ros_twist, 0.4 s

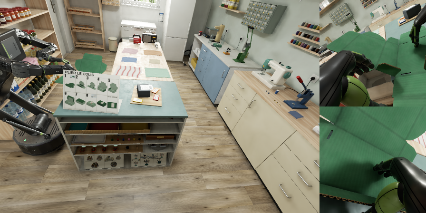R 570 -72 886, -3 -4 -100, 50 86 -5, 96, tips 15 -12 123, 21 106 124, 4 106 125, -13 107 121, -28 104 102. L 397 125 943, 47 -12 -87, -88 -14 -46, 77, tips 15 -1 125, 21 -93 126, 4 -93 125, -12 -93 121, -28 -94 107. Base. Camera 1001 -1382 1701, 21 75 -63, 98 -17 12

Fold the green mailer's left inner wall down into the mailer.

right_twist: {linear: {x: -0.013, y: 0.010, z: 0.001}, angular: {x: 0.01, y: -0.01, z: 0.04}}
right_gripper: {position: 0.096}
right_thumb: {thumb_x: 0.000, thumb_y: 0.000, thumb_z: 0.000}
right_index: {index_x: 0.000, index_y: 0.000, index_z: 0.000}
right_middle: {middle_x: 0.000, middle_y: 0.000, middle_z: 0.000}
right_ring: {ring_x: 0.000, ring_y: 0.000, ring_z: 0.000}
right_little: {little_x: 0.000, little_y: 0.000, little_z: 0.000}
left_twist: {linear: {x: 0.001, y: -0.002, z: 0.001}, angular: {x: -0.51, y: -0.17, z: 0.22}}
left_gripper: {position: 0.078}
left_thumb: {thumb_x: 0.000, thumb_y: 0.000, thumb_z: 0.000}
left_index: {index_x: 0.000, index_y: 0.000, index_z: 0.000}
left_middle: {middle_x: 0.000, middle_y: 0.000, middle_z: 0.000}
left_ring: {ring_x: 0.000, ring_y: 0.000, ring_z: 0.000}
left_little: {little_x: 0.000, little_y: 0.000, little_z: 0.000}
cmd_vel: {linear: {x: 0.000, y: 0.000}, angular: {z: 0.000}}
